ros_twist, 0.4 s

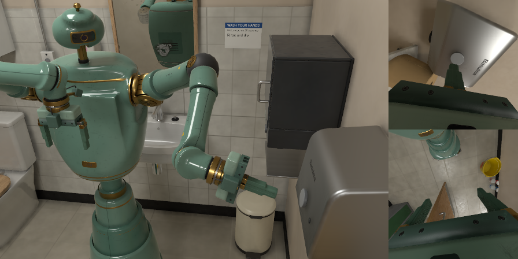R 342 65 1275, 0 0 -100, 0 100 0, 110. L 492 660 1275, 17 96 -23, -13 25 96, 0. Camera 1107 593 1774, -86 -16 -48, -16 99 -3

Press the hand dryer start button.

right_twist: {linear: {x: 0.000, y: 0.000, z: 0.000}, angular: {x: 0.00, y: 0.00, z: 0.00}}
right_gripper: {position: 0.110}
left_twist: {linear: {x: 0.014, y: 0.104, z: -0.006}, angular: {x: 0.00, y: 0.00, z: 0.00}}
left_gripper: {position: 0.000}
